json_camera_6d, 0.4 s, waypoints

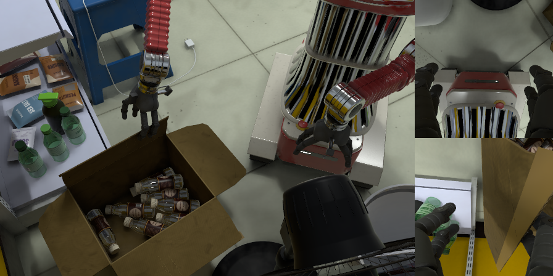R -218 -42 1290, -31 69 65, 57 68 -45, 80, tips 18 -48 147, 18 48 147, -18 48 147, -18 -48 147. L 336 42 1200, 1 56 83, -96 -23 17, 126, tips 18 74 147, 18 -74 147, -18 -74 147, -18 74 147. Camera 1407, -1 -56 -83
{"right": {"position": [-0.218, -0.042, 1.290], "rotation": [0.759, -0.235, 0.607, 0.574, 0.682, -0.454], "gripper": 0.080, "thumb": [0.018, -0.048, 0.147], "index": [0.018, 0.048, 0.147], "middle": [-0.018, 0.048, 0.147], "ring": [-0.018, -0.048, 0.147]}, "left": {"position": [0.336, 0.042, 1.200], "rotation": [-0.290, 0.796, -0.532, -0.957, -0.234, 0.172], "gripper": 0.126, "thumb": [0.018, 0.074, 0.147], "index": [0.018, -0.074, 0.147], "middle": [-0.018, -0.074, 0.147], "ring": [-0.018, 0.074, 0.147]}}

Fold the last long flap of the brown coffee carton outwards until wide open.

{"right": {"position": [-0.261, -0.095, 1.321], "rotation": [0.713, -0.300, 0.634, 0.562, 0.785, -0.261], "gripper": 0.080, "thumb": [0.018, -0.048, 0.147], "index": [0.018, 0.048, 0.147], "middle": [-0.018, 0.048, 0.147], "ring": [-0.018, -0.048, 0.147]}, "left": {"position": [0.336, 0.042, 1.200], "rotation": [-0.290, 0.795, -0.532, -0.957, -0.235, 0.172], "gripper": 0.126, "thumb": [0.018, 0.074, 0.147], "index": [0.018, -0.074, 0.147], "middle": [-0.018, -0.074, 0.147], "ring": [-0.018, 0.074, 0.147]}}
